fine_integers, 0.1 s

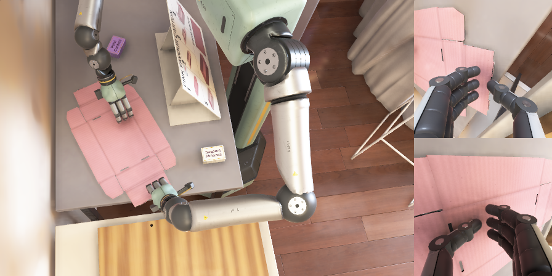R 439 -34 22, -3 51 -86, -7 86 51, 6, tips 0 -11 143, 23 13 146, 0 13 146, -23 13 146. L 440 287 31, 4 -52 -85, -5 85 -53, 11, tips 0 15 145, 23 -13 147, 0 -13 147, -23 -13 147. Base. Camera 534 605 1285, -24 -31 -92, -89 45 8
43885,-3363,2216,1166,-30159,-8255,637,0,-1111,14258,2303,1295,14618,0,1296,14618,-2303,1297,14618,43988,28658,3103,-993,29981,-8511,1079,0,1517,14526,2303,-1333,14659,0,-1332,14659,-2303,-1330,14660,0,0,0

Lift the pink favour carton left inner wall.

43780,-3612,1196,1144,-30140,-8120,2916,0,-3357,14902,2303,1329,14630,0,1330,14630,-2303,1330,14630,44045,28593,2113,-1120,29962,-8519,1096,0,1504,14529,2303,-1347,14705,0,-1346,14705,-2303,-1345,14705,-1,15,6
